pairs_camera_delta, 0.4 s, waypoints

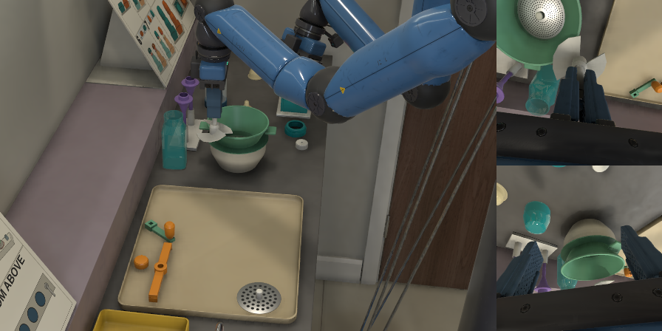R 85 -178 1801, -36 89 28, 64 45 -62, 94. L -69 -114 1640, -2 82 57, -6 57 -82, 9. Base. Camera 1034, 3 -82 -58

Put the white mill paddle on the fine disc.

R: position x=+0 y=+0 z=+0 | L: position x=+36 y=-30 z=+46 rotation rx=+0.2 ry=+0.0 rz=+0.0 grip=-9 | base forward=+0 left=+0 turn_left=+0.0
